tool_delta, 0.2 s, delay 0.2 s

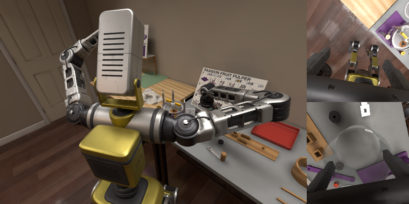R 235 592 670, 0 100 0, -87 0 -49, 100. L -175 267 809, 0 100 0, 95 0 -31, 110. Base. Camera 704, -5 54 84, 100 10 0

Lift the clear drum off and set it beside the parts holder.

R500500543501499505503 L500500500 B500500500
